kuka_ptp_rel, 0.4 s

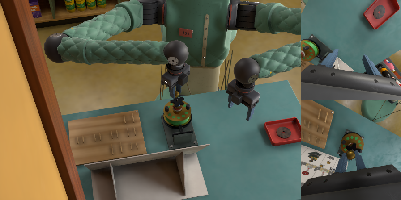R joints 106 34 -80 113 -70 102 -153, 625 -33 200, -1 0 -100, -83 56 0, 25. L joints 127 48 -109 110 116 -91 20, 689 213 203, 0 0 -100, 61 79 0, 75. Torso joints 456. Camera 1808 105 1514, -65 -13 -75, -16 99 -4

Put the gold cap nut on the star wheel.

R: PTP_REL {A1 -1.64, A2 -0.58, A3 0.08, A4 0.64, A5 -1.49, A6 -0.36, A7 -5.28}
R: GRIP(0.5)
